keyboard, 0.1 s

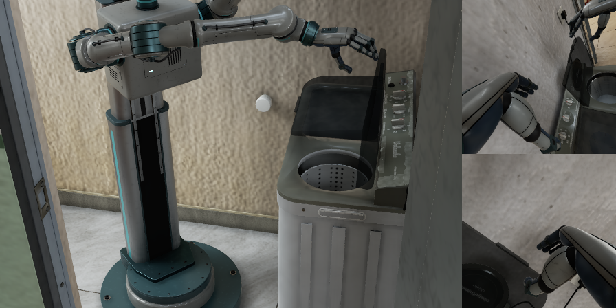R 302 811 1657, 57 81 -13, 79 -58 -19, 63, tips 15 12 123, 21 88 123, 4 92 123, -12 94 120, -28 94 102. L 385 721 1956, 0 100 0, -56 0 83, 93, tips 15 10 122, 21 -103 119, 4 -105 123, -13 -106 119, -28 -102 98. Camera 1952, -2 55 84, 100 4 0

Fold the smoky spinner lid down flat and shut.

R> d14 f15 z14
